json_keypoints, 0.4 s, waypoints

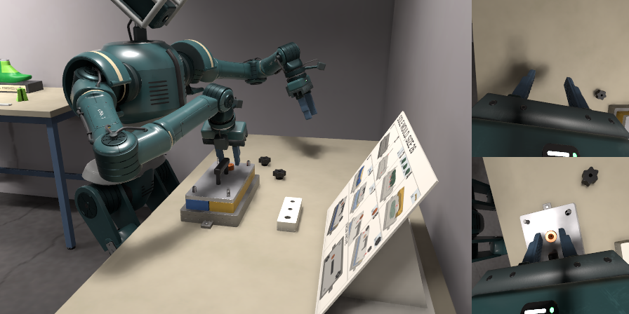R 336 -39 94, -9 41 -91, 97 23 0, 33. L 444 329 155, 39 3 -92, 6 -100 0, 58. Base. Camera 869 -1013 484, -44 84 -33, 89 46 -2
{"right": {"points": [346.8, -88.8, 203.2, 309.9, -45.5, 94.2, 361.7, -33.5, 94.4]}, "left": {"points": [396.7, 325.8, 265.5, 446.1, 290.0, 155.0, 441.4, 368.3, 155.3]}, "base": [0.0, 0.0, 0.000]}

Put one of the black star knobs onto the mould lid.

{"right": {"points": [371.7, -43.8, 246.1, 328.1, -21.0, 132.7, 380.2, 7.0, 133.8]}, "left": {"points": [396.9, 326.0, 265.4, 446.3, 290.1, 154.9, 441.6, 368.4, 155.2]}, "base": [0.0, 0.1, 0.000]}
